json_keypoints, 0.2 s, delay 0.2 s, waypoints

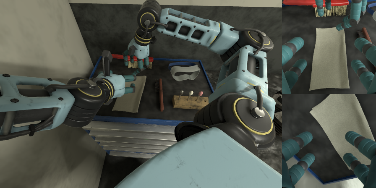R 460 -314 131, 28 11 -95, -96 -7 -29, 45, tips 18 -30 131, 19 30 131, -19 30 131, -19 -30 131. L 386 -197 176, 52 -66 -54, -79 -62 1, 69, tips 19 43 131, 19 -43 131, -19 -43 131, -19 43 131. Camera 111 -52 466, 47 -41 -78, -66 -75 0
{"right": {"points": [426.2, -326.5, 245.6, 490.4, -311.3, 140.3, 428.8, -316.2, 121.8], "thumb": [18.5, -30.5, 131.0], "index": [18.6, 30.2, 130.9], "middle": [-18.6, 30.2, 131.1], "ring": [-18.6, -30.5, 131.1]}, "left": {"points": [323.5, -116.9, 240.8, 350.6, -224.1, 176.3, 420.7, -169.0, 175.8], "thumb": [18.6, 42.9, 130.7], "index": [18.6, -42.5, 131.0], "middle": [-18.6, -42.8, 131.2], "ring": [-18.6, 42.9, 131.0]}}

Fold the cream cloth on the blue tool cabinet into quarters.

{"right": {"points": [421.8, -315.3, 244.9, 484.7, -305.3, 138.2, 422.9, -304.7, 121.1], "thumb": [18.5, -30.6, 131.0], "index": [18.6, 30.3, 130.9], "middle": [-18.6, 30.3, 131.0], "ring": [-18.6, -31.1, 131.0]}, "left": {"points": [333.7, -101.2, 243.8, 360.5, -208.5, 179.1, 431.3, -153.4, 179.3], "thumb": [18.6, 43.1, 130.7], "index": [18.6, -43.2, 131.0], "middle": [-18.6, -43.5, 131.0], "ring": [-18.6, 43.3, 131.0]}}
